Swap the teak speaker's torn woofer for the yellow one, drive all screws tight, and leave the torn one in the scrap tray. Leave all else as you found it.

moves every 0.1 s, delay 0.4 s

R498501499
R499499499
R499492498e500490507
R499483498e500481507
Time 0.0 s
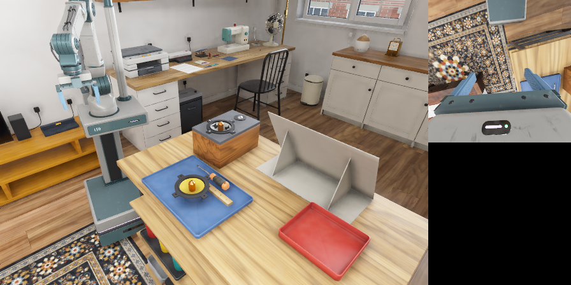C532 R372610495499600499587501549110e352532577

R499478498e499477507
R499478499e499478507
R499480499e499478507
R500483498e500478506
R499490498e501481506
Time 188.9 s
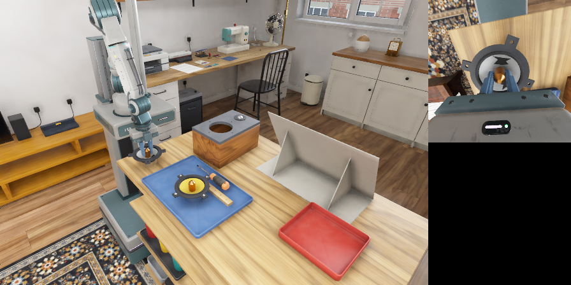C532 R428669497499600500582501557025e400530516

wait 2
R499491498
R499479498
R503469494
R509466488
R520473478
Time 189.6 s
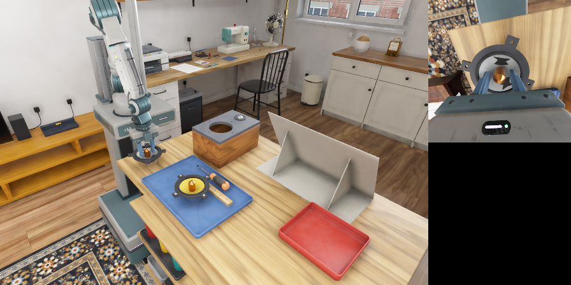C532 R428668496499600500582501558044e399529517

R530482469501499500500
R535491464
R535496462500498500500e519514479
R534499461
R534500460
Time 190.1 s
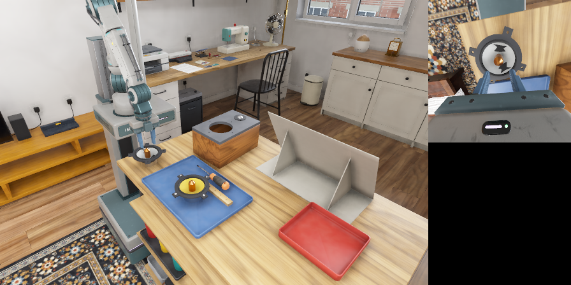C532 R436653488499600500582501558044e396525523

R535501461500499500500
R534501462
R534502462500498499500
R533502462
R531504465499499500500
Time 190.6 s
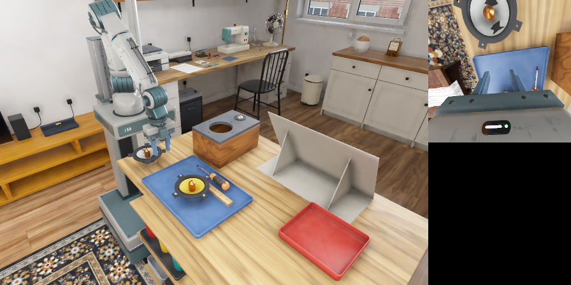C532 R456652467498600500580501560044e403536508

R528505470499499500500
R524504474
R519504477500499500500
R515504481500498500500
R512503486
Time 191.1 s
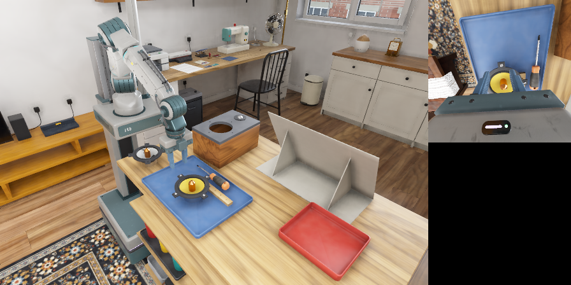C532 R472652449498600500579501561044e414550496

R506502492
hold
hold
hold
hold
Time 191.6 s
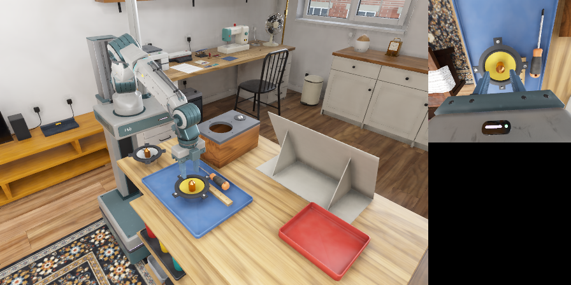C532 R481654439498600501578501563044e420560491

hold
R500502499
hold
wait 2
R499508499
R499516499e508504502
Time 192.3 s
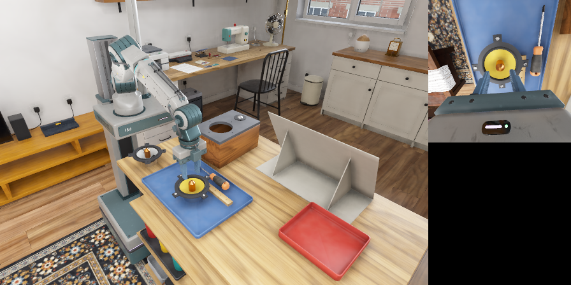C532 R481654439498600500578501563044e420560491

R499521500e509506500
R499522500
R500521500499499499500
R500518499
R499513499500500500500
R498510499
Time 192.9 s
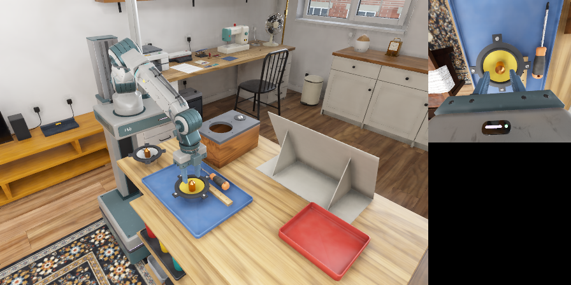C532 R481660439498600500578501563044e421563489

R499506499
hold
hold
R500501499500500500460
R500501499500500500460
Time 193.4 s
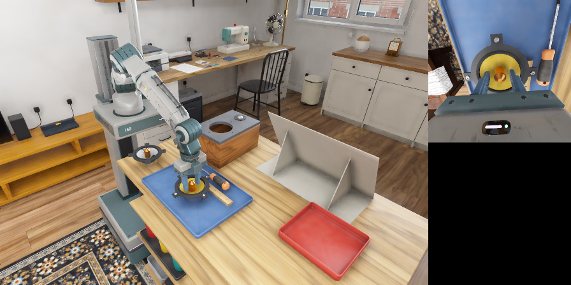C532 R481668439499600500577501563044e421566488

R499501499500500500464
hold
hold
hold
R499492500
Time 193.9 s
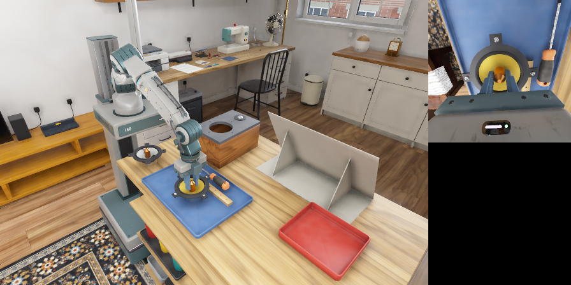C532 R481668439499600500577501563025e422566488

R499483500
R500470499
R500460500
R500452500
R499448501
R499447503
R501448506500499500500e502479518
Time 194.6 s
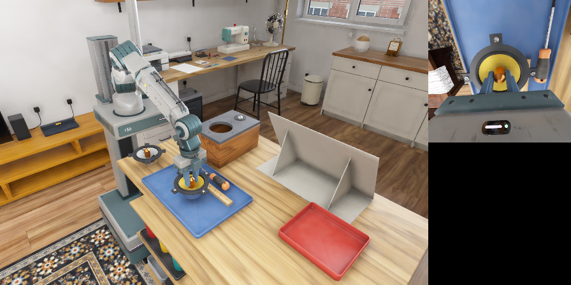C532 R481657439499600500577501563025e420560491

R506454517e504479521
R511464529e508476526
R516479541500499499500
R517491547
R516498547
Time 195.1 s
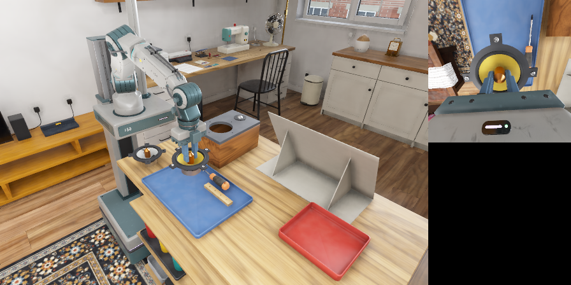C532 R482632442499600500577501564025e417549498

R516499548501499500500
R517500549
R517499549500499500500
R517499549
R517500549
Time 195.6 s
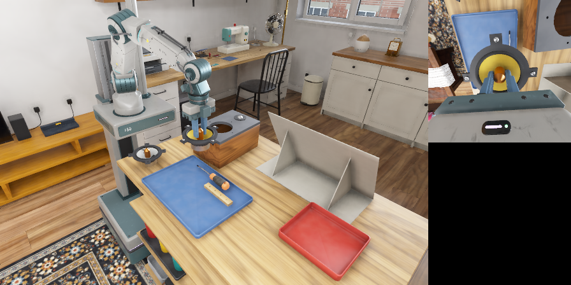C532 R491624465499600499576501565025e418538511

R516502546
R515503543501499500500
R512504538e520504512
R510504533500499500500e520505510
R508504526
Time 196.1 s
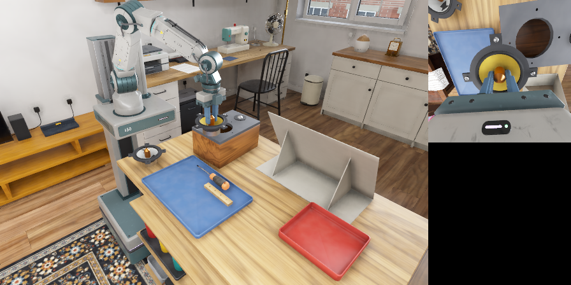C532 R502625492499600499575501566025e423532522

R506504522
R504504516
R503502511500499500500
R500500505
R499499501
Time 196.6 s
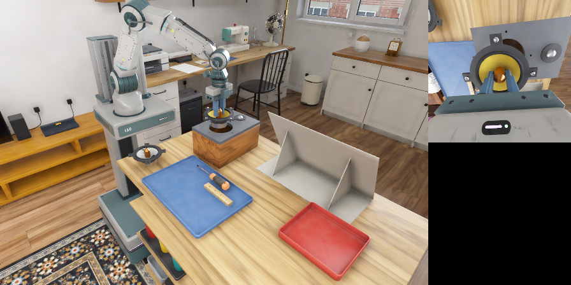C532 R509628511499600499575501567025e427532527

hold
hold
R498505500
R498512501501499500500
R498518500
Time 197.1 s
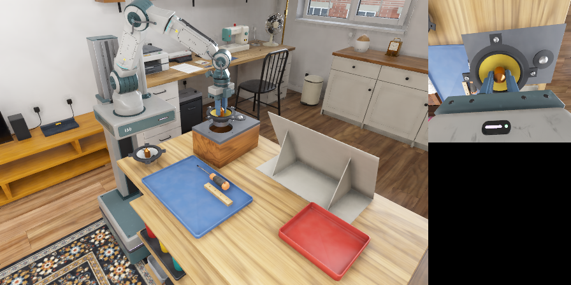C532 R510630515499600499574501567025e428532527

R499519499
R499517499
R499514499
R498511499
R498507499
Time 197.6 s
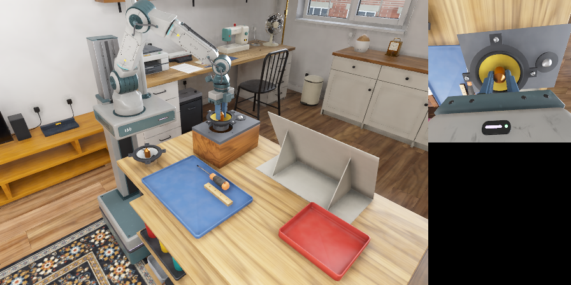C532 R510637516499600500574501568025e431534525

hold
hold
hold
hold
hold
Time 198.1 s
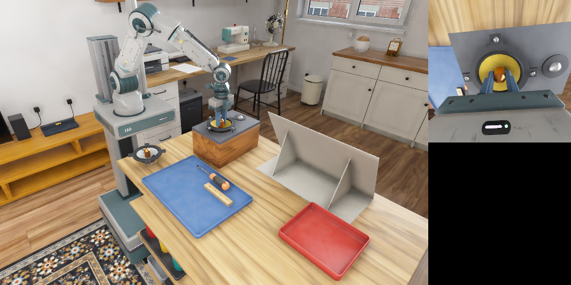C532 R510643516499600500574501568025e433537524

hold
R498498500
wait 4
R499499499
R498500499
R498501499
R498501499
R498501499
R498502500
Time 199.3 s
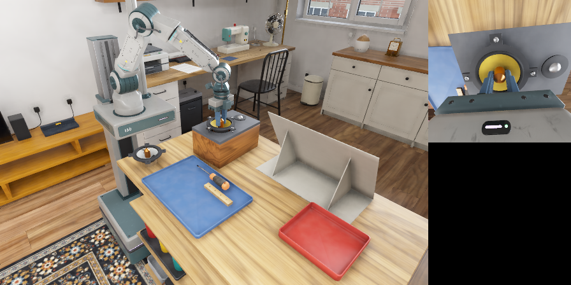C532 R510643516499600500574501568025e433536524

hold
R499500500
hold
hold
hold
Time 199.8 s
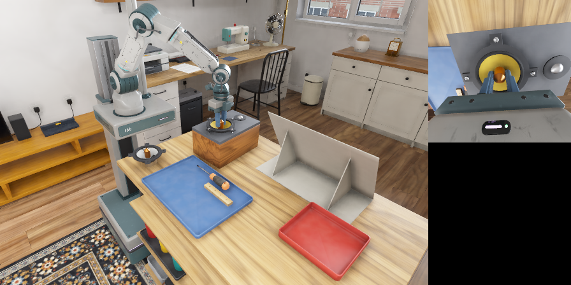C532 R510645516499600500574501568025e434537524

R498500499
R498502499
R498503499
R499502499
R499501500
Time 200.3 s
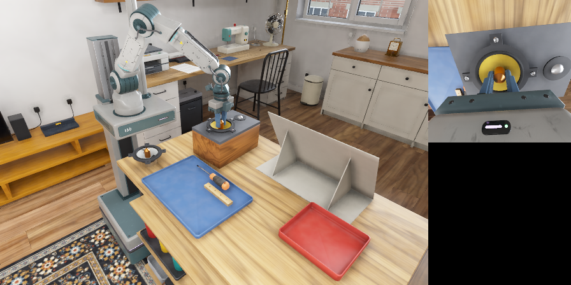C532 R510645516499600500574501568025e434537524

R498500499
R498500499500499499500
R498502499500499500519
R499502499500500500500
hold
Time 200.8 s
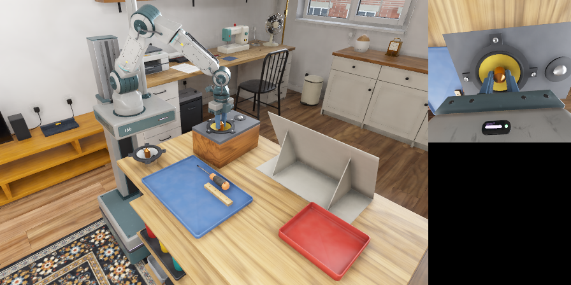C532 R510647516499600500574501568025e435538523

hold
hold
hold
R499491500
R500482501500498500500
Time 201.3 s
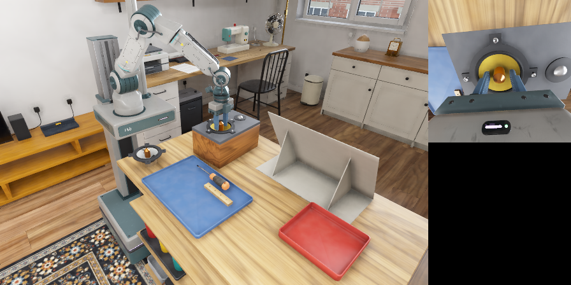C532 R510647516499600500573501568044e435538523

R503483503500489500500
R506490505500478500500
R507493506500464500500e512511494
R506493507501454500470
R506494506501450500500
R508496507500449500500
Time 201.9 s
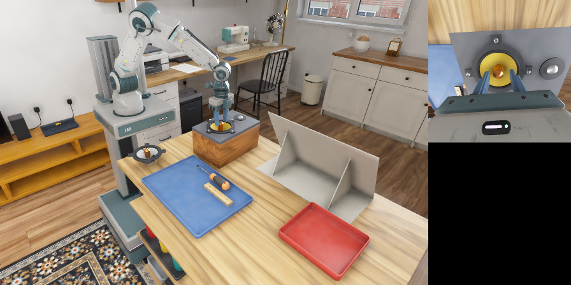C532 R512641517499600499565501576044e433536524

R508499508500449500500
R508500508500449500500
R508501508500449500500e520522490
R507501508500449500500
R506503506501449500500
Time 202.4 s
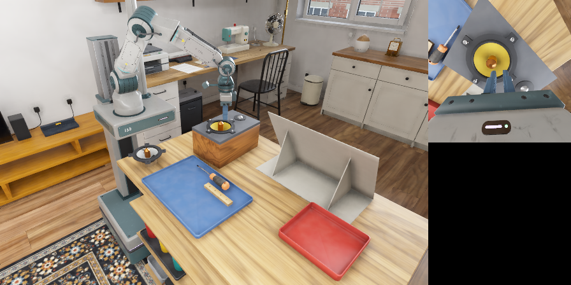C532 R517638522500600499473501596014e433541518

R505505505501449500500
R504506503500449499500
R503505503500449499500e520524492
R502505503500449500500e521526492
R502506501500449500500
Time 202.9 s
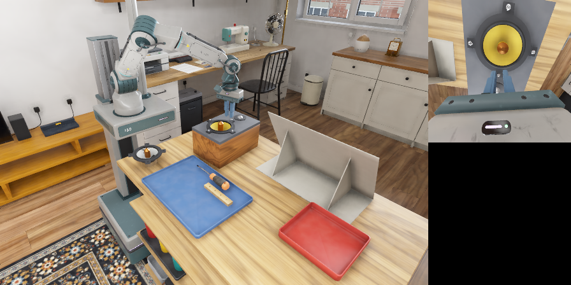C532 R522639527500600499405501531014e436549510

R501506500500449500500
R499506500500451500500
R499506500500460500500
R499505499500471500500e518518501
R499503499501484500500
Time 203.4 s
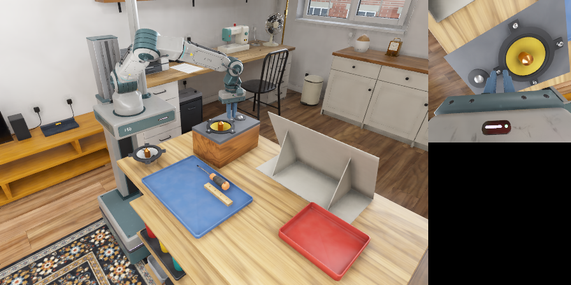C532 R524641529501600500415501447014e437558502

hold
hold
hold
R498504499
R498507499500504499500
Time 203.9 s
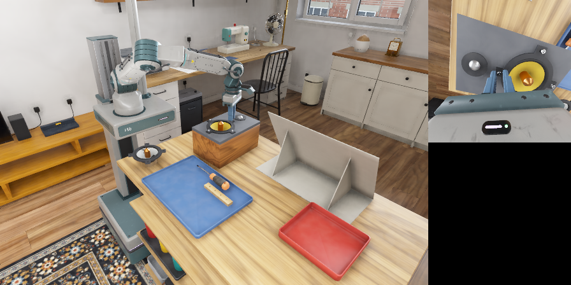C532 R524643529501600501456501410014e438563499

R499505499500523499500
R499501499500544500493
R499500500500553500500e519491522
R499500500500555500500
R498500499500555500500
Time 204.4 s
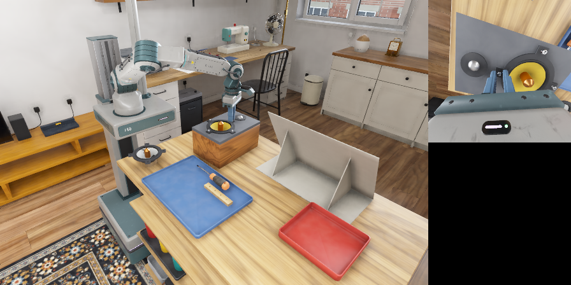C532 R524645529501600501450501413014e438562499

R498500499500555500500e518493522
R498500499500555500497
R498500499501555500505
R498500499500555500500
R499500499500554500500e519496523
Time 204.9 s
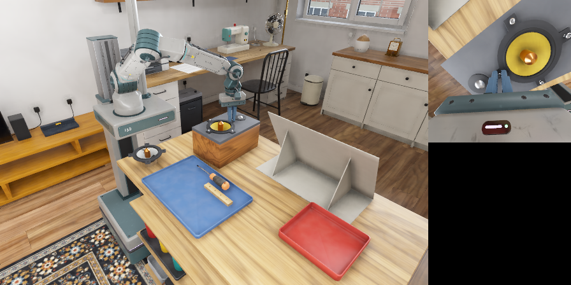C532 R525645529501600499400501496009e439554507

R499500499500554500500
R499500499501555500500
R498500499500555500500
R498500499500555500500e518500522
R498500499500554500500
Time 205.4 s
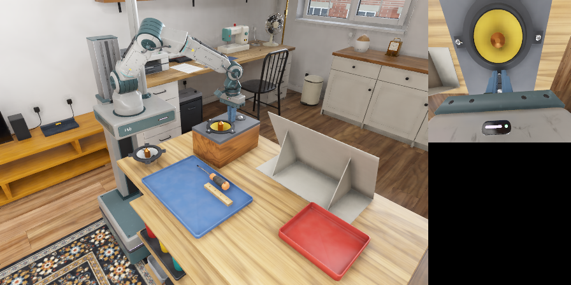C532 R524645528501600499446502584008e440547516

R498500500501554500500
R498500500500555500500
R498500499500555500500
R498500499501554500500
R498500499501554500500e517504519
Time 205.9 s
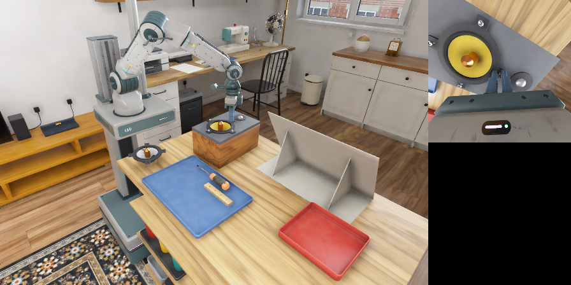C532 R523645528499600499545501589008e442542525

R498500500500555500500
R498500500500555500500
R499500500500555500500
R499500500500555500500
R499500499500554500500e516506519
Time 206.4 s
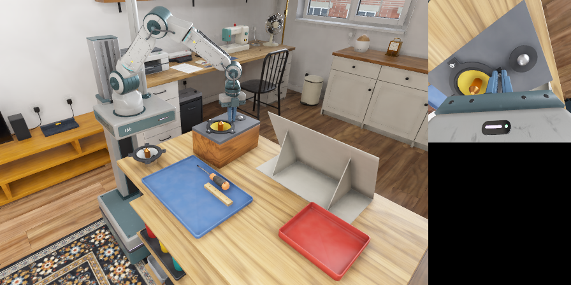C532 R523645529499600501600501506008e445539535

R499500499500554500500
R499500500500555500500
R499500500500551500500
R499500500500531499500
R499500500500507499514
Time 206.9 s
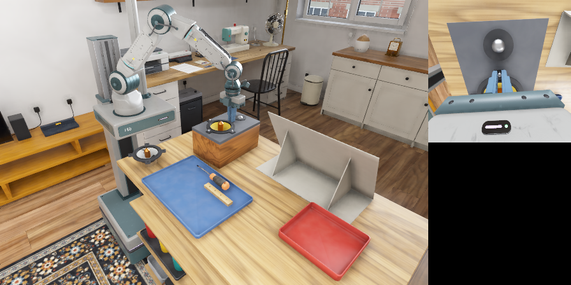C532 R524645529500600501555501417008e447538543

R499500500500478500506
R499500499500456500500
R498501498500447500500
R498502498500445500500
R499501499500445501500
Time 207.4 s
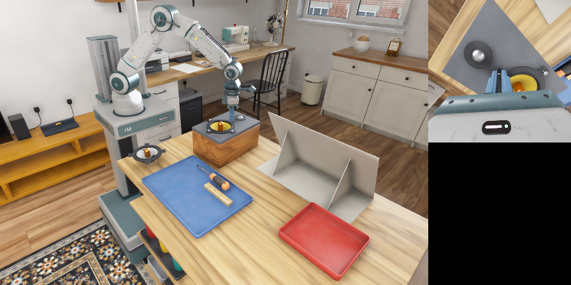C532 R524645530501600500513500401017e448537547

R499501499500445501500
R499501499501445500500
R498501498501445500500
R498500498500445500500e508513487
R499501499500445500500
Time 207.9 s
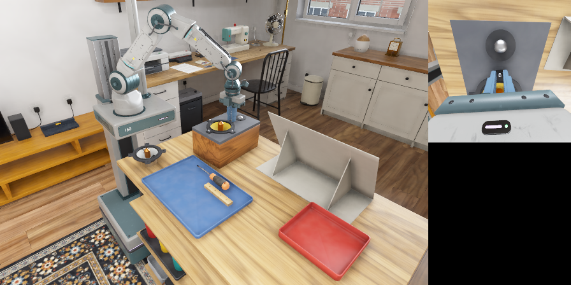C532 R523645529499600500592501460014e446538539

R499501499500445500500
R499501499500445500500
R499501500500446500500
R499501500500446500500e511516487
R498501499500445500500
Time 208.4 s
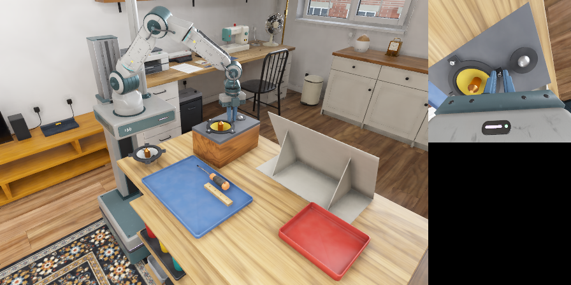C532 R523645528499600500586501551014e444540530

R498501498500445500500
R498500499500446501500
R499500499500446501500
R499501499500445500500e512520487
R498501499501445500500
